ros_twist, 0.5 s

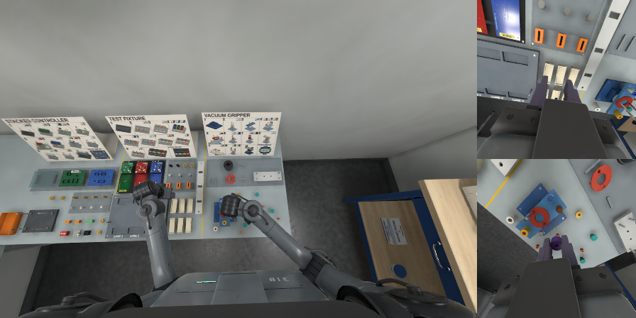R 233 27 162, 0 0 -100, 88 -48 0, 22. L 299 348 157, 0 0 -100, 1 -100 0, 34. Base. Camera 212 -2 980, 31 -1 -95, -3 -100 0

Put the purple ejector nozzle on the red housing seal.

right_twist: {linear: {x: -0.039, y: 0.089, z: -0.025}, angular: {x: 0.00, y: 0.00, z: 0.41}}
right_gripper: {position: 0.011}
left_twist: {linear: {x: 0.000, y: 0.000, z: 0.000}, angular: {x: 0.00, y: 0.00, z: 0.00}}
left_gripper: {position: 0.034}
cmd_vel: {linear: {x: 0.000, y: 0.000}, angular: {z: 0.000}}
